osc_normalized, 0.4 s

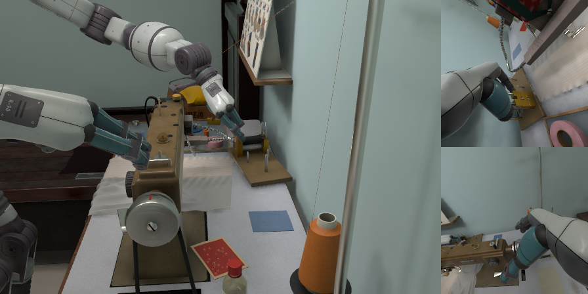R 552 -452 306, 12 70 -71, 98 -18 0, 119, tips 21 -14 152, 30 130 154, 6 130 155. L 763 133 85, 49 11 -86, -31 95 -5, 24, tips 21 -27 153, 22 -88 155, 9 -56 79. Base. Camera 750 -984 547, -3 91 -41, 100 3 -2

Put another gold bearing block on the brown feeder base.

[0.000, 0.000, 0.000, 0.000, 0.000, 0.000, -1.00, 0.000, 0.000, 0.000, 0.000, 0.000, 0.000, 0.000, 0.000, 0.000, 0.001, 0.000, -0.002, 0.000, 0.000, 0.000, 0.61, -0.007, 0.104, 0.019, -0.014, -0.103, 0.022, 0.000, 0.000, 0.000, 0.000, 0.000, 0.000]
